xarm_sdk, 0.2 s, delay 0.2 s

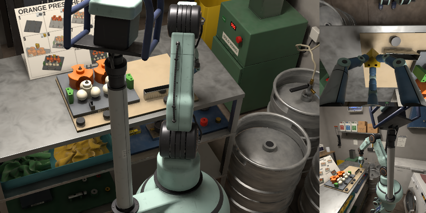R 393 -224 115, 0 0 -100, 50 86 0, 24, tips 0 -19 146, 15 9 146, -19 11 146. Base. Camera -1016 544 1444, 66 -31 -69, -39 -92 4
arm.set_servo_cartesian([393.2, -224.5, 114.8, -179.9, 0.2, 149.7])
arm.set_gripper_position(141)
arm.move_thumb(0.0, -19.3, 146.4)
arm.move_index(15.5, 8.9, 146.5)
arm.move_middle(-19.2, 11.1, 146.5)
base.move(0.0, 0.0, 0.0)

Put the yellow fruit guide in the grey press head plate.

arm.set_servo_cartesian([436.3, -166.4, 174.5, -179.9, 0.0, 149.7])
arm.set_gripper_position(53)
arm.move_thumb(0.0, -9.3, 141.4)
arm.move_index(2.5, 2.9, 139.5)
arm.move_middle(-5.2, 3.1, 139.5)
